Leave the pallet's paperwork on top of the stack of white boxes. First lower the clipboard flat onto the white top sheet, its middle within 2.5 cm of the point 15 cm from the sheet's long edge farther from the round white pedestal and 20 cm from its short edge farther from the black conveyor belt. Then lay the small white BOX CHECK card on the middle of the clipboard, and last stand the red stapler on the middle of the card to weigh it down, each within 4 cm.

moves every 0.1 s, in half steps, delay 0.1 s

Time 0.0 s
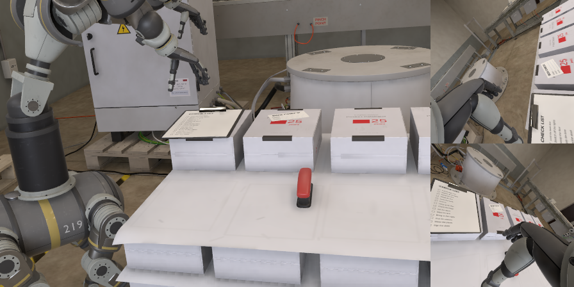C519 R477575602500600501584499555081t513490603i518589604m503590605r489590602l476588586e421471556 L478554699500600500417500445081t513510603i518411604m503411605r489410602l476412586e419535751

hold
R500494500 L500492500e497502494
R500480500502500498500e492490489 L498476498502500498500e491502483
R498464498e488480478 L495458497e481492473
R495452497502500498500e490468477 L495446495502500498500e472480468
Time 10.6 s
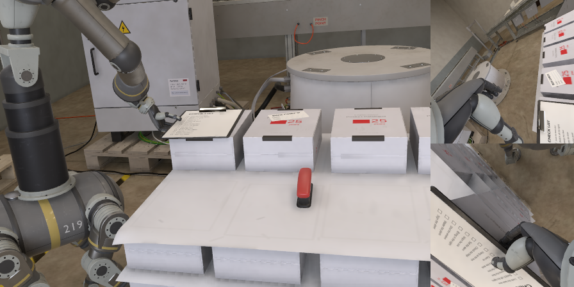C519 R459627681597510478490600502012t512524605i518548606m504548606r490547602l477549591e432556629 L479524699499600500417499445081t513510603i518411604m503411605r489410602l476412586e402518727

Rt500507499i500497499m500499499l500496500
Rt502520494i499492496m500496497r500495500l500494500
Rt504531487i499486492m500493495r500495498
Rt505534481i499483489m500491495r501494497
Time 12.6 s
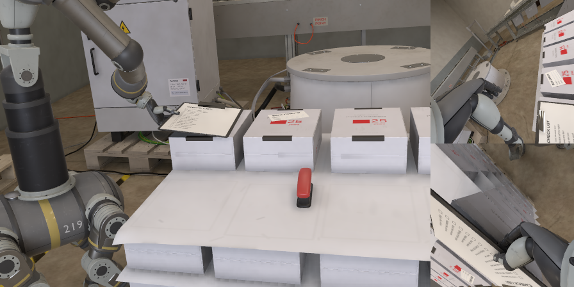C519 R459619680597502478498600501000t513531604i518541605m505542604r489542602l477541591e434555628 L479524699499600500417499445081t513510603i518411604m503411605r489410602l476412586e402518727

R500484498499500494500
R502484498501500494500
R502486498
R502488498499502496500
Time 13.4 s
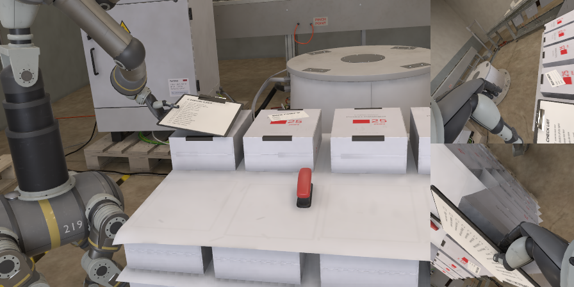C519 R459614680597498477502600500000t513531604i518542605m505542604r489540602l478540591e435554627 L479524699499600500417499445081t513510603i518411604m503411605r489410602l476412586e402518727

R499496494
R496490487497502496500
R496484476497504494500
R495480470497506496500e513492482
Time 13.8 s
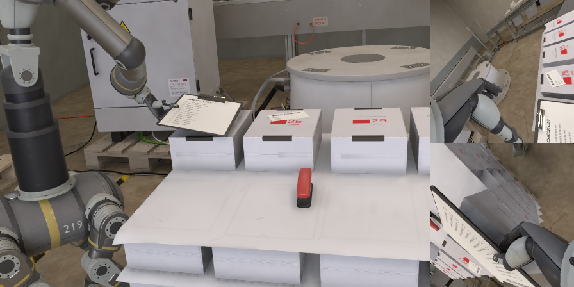C519 R459613678597497477503600499000t513531604i518542605m505542604r489540602l478540591e436554626 L479524699499600500417499445081t513510603i518411604m503411605r489410602l476412586e402518727

R498478464495508497500
R499480460495510495500i498482490m499490494
R501486457497512494500
R501492457497514496500
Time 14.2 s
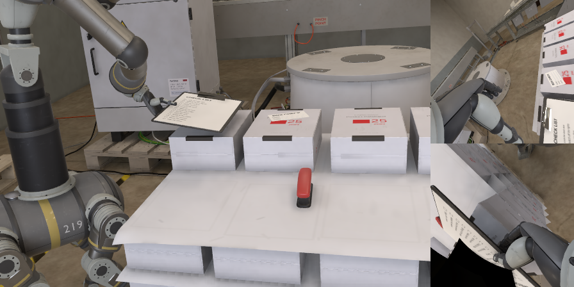C519 R458609671596494472505600496000t513531604i518542605m505542604r489540602l478540591e438553621 L479524699499600500417499445081t513510603i518411604m503411605r489410602l476412586e402518727

R501496455498514498500m500492496r502496498
R500496451498516498500
R502496451497516496500
R502496453497518496500m502494497r500498499
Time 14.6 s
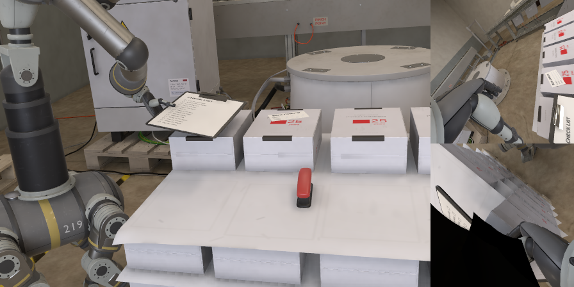C519 R458608661592493462505600494000t513531604i517542605m502541604r490540601l478540591e439553615 L479524699499600500417499445081t513510603i518411604m503411605r489410602l476412586e402518727

R502498451500518498500
R502498449500518500500e523482482
R504496449500520498500e550454506
R508494450498522498500t503533481m502492496e546456507
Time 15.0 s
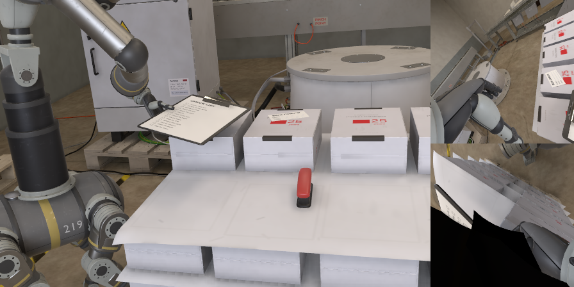C519 R458607650587493451504600493000t513531604i517542605m503542604r490541602l478540591e441552610 L478524699499600500417499445081t513510603i518411604m503411605r489410602l476412586e402518727

R510496450498522498500e524474488
R508500448500520498500e510488474
R510498452500520498500m499489494e507490470
R511498454500520500500m498488493e507492470
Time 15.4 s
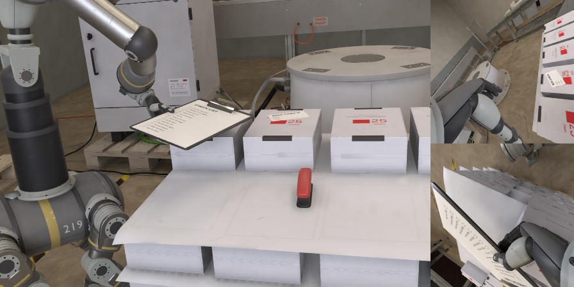C519 R460607639578492438504600492000t513531604i518542605m506542605r490541602l478540591e448545608 L479524699499600500417499445081t513510603i518411604m503411605r489410602l476412586e402518727

R513498457498520500500
R514498459498520498500m500491495
R514498461498520498500
R514500461500520498500
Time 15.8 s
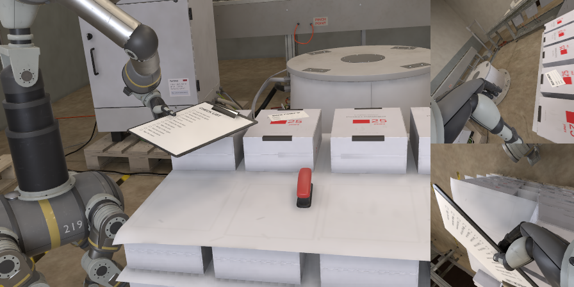C519 R462606629568492427502600491000t513531604i517542605m504542605r490541602l478540591e449544602 L479524699499600500417499445081t513510603i518411604m503411605r489410602l476412586e402518727

R514502461500520498500m502493496
R514502459498520498500
R514500461498520500500
R514498463498520500500t503533481m502491495
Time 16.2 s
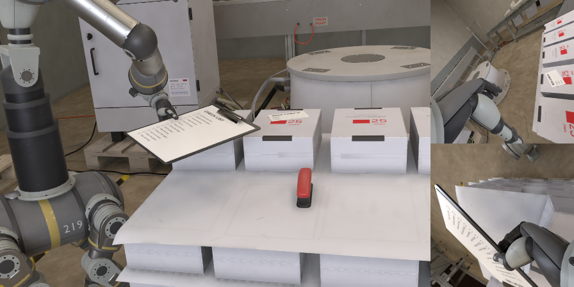C519 R464607620557492418501600491000t513531604i517542605m503542605r490540602l478540591e449543597 L479524699499600500417499445081t513510603i518411604m503411605r489410602l476412586e402518727

R514498463498520498500
R516500461498522498500t502533481m500490494
R516502463500522498500m498487492
R515504467500520498500
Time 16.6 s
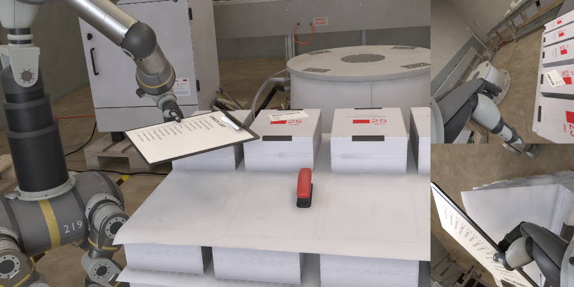C519 R467607612544491410499599490000t513531604i518542605m507543605r490541602l478540591e449542592 L479524699499600500417499445081t513510603i518411604m503411605r489410602l476412586e402518727

R515502469498520498500
R517500471498522500500m500489494
R521498468498522500500
R521500466498520498500
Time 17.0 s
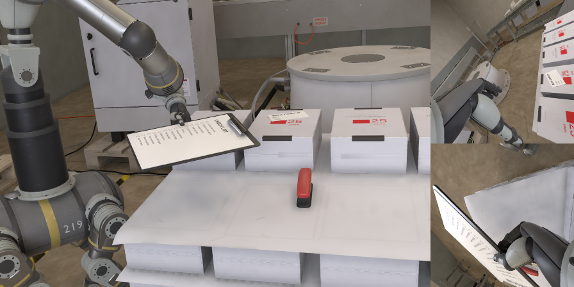C519 R470607605529491405498599490000t513531604i517542605m504542604r490541602l478540591e449541590 L479524699499600500417499445081t513510603i518411604m503411605r489410602l476412586e402518727

R523500466498520498500
R523502468500520500500
R523502470500520500500
R521502470498520498500
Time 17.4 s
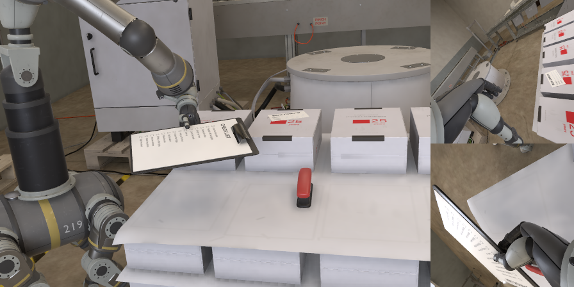C519 R475608598514491401496599490000t513531604i517542605m504542605r490541602l478540591e449539588 L479524699499600500417499445081t513510603i518411604m503411605r489410602l476412586e402518727

R523500470498520498500
R525502469498520500500m501490494r501498500
R529502469498520500500
R529502469500520498500
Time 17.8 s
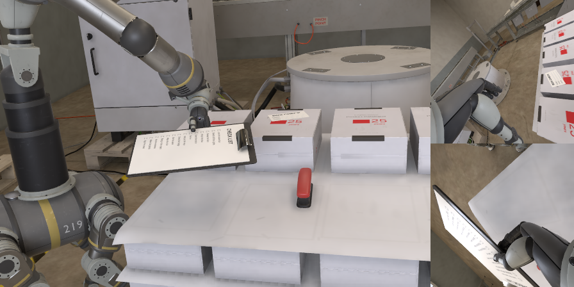C519 R479608591499490400495599490000t513531604i517542605m503542605r490541602l478540591e450539588 L479524699499600500417499445081t513510603i518411604m503411605r489410602l476412586e402518727

R530500473500520498500m502491495r500498499
R528502475498520500500
R525502478498518500500
R521502478500516500500
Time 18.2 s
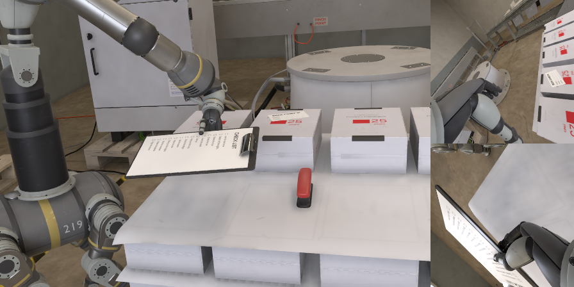C519 R485609585484490402494599491000t513531604i517542605m502542604r490541602l478540591e451539592 L479524699499600500417499445081t513510603i518411604m503411605r489410602l476412586e402518727

R515500481500512500500
R512502488498508500500
hold
hold
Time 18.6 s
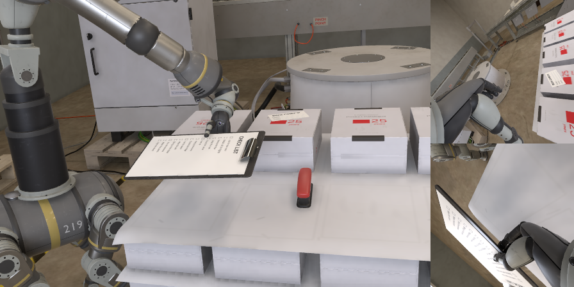C519 R488609581474491404493599492000t513531604i517542605m502542604r490541602l478540591e451540597 L479524699499600500417499445081t513510603i518411604m503411605r489410602l476412586e402518727

R500498498
hold
L500502500
R498512500e501512496 L500514502e503526491
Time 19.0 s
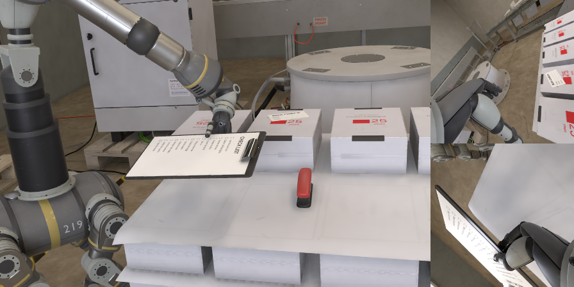C519 R489609581474490404493599492000t513531604i517542605m502542604r490541602l478540591e451540598 L479524699499600500417499445081t513510603i518411604m503411605r489410602l476412586e402518727

R496530499498500502500e500536488 L502534502e512562484
R495548497e501558482 L504554501498500502500e517586481
R500556498496500503500m503490494e502564486 L504560501e517592481
R500552498e504562485 L500554502e518584487
